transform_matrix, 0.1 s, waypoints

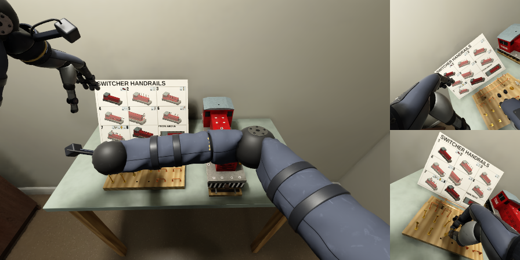R 482 206 919, 7 16 -98, 99 -11 5, 0, tips 15 38 124, 17 52 126, 6 44 68, -10 41 61, -21 41 55. L 539 288 1153, 0 0 -100, -100 0 0, 96, tips 15 12 123, 21 -106 124, 4 -106 125, -13 -107 122, -28 -104 102. Base. Camera 135 -1 1375, 76 -2 -65, -2 -100 0
right matrix: 0.096 0.993 0.067 0.482 0.981 -0.106 0.164 0.206 0.170 0.050 -0.984 0.919; gripper: 0.000; thumb: 0.015 0.038 0.124; index: 0.017 0.052 0.126; middle: 0.006 0.044 0.068; ring: -0.010 0.041 0.061; little: -0.021 0.041 0.055
left matrix: 0.001 -1.000 -0.001 0.539 -1.000 -0.001 -0.001 0.288 0.001 0.001 -1.000 1.153; gripper: 0.096; thumb: 0.015 0.012 0.123; index: 0.021 -0.106 0.124; middle: 0.004 -0.106 0.125; ring: -0.013 -0.107 0.122; little: -0.028 -0.104 0.102
base: 0.000 0.000 0.000

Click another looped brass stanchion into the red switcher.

right matrix: 0.095 0.993 0.076 0.488 0.981 -0.107 0.164 0.170 0.171 0.058 -0.984 0.940; thumb: 0.016 0.043 0.123; index: 0.018 0.048 0.125; middle: 0.006 0.044 0.069; ring: -0.010 0.040 0.061
left matrix: 0.001 -1.000 -0.001 0.539 -1.000 -0.001 0.000 0.288 0.000 0.001 -1.000 1.153
